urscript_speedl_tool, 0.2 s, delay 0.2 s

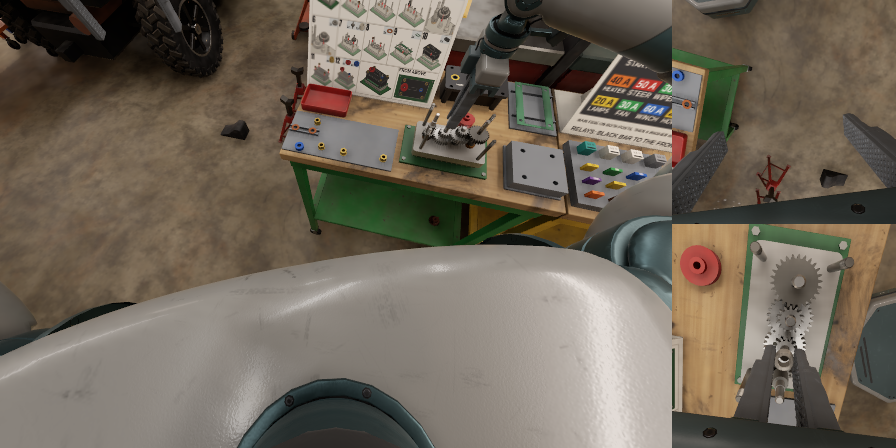R 299 438 454, 0 100 0, -24 0 -97, 19. L -369 255 490, 0 100 0, -98 0 -18, 128. Head -10 69. Camera 549, 0 93 36, 100 0 0

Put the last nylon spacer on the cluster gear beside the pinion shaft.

speedl(in_tool([0.004, 0.002, 0.016, 0.00, 0.00, 0.00]), a=5) # right
rq_move(255) # right
speedl(in_tool([0.000, 0.000, 0.000, 0.00, 0.00, 0.00]), a=5) # left
rq_move(0) # left
set_head([0.00, 0.00])
